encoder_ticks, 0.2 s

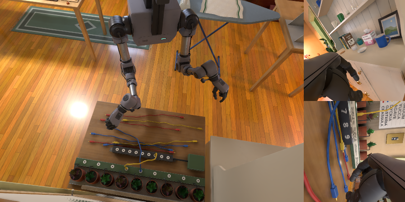R joints 4 -6 95 -62 -63 9, 487 -387 53, -7 -76 -65, 96 -23 17, 11, tips 15 28 124, 22 65 125, 5 44 74, -11 40 66, -27 38 59. L joints 11 0 127 -24 -87 30, 496 341 179, 32 6 -94, -75 -60 -29, 10, tips 15 -28 124, 22 -64 125, 5 -43 74, -11 -40 66, -27 -38 59. Torso joints 458. Base. Camera 955 -227 1158, -47 13 -87, 20 98 3
2097,1984,3130,1343,1329,2155,11,15,28,124,22,65,125,5,44,74,-11,40,66,-27,38,59,2170,2043,3488,1770,1060,2392,10,15,-28,124,22,-64,125,5,-43,74,-11,-40,66,-27,-38,59,458,0,0,2048

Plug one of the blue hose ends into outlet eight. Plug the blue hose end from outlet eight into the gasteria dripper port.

2155,1976,3031,1250,1222,2262,12,15,28,124,22,65,125,5,44,74,-12,40,66,-27,38,59,2170,2043,3488,1771,1060,2392,11,15,-28,124,22,-64,125,5,-43,74,-12,-40,66,-27,-38,59,458,0,0,2048
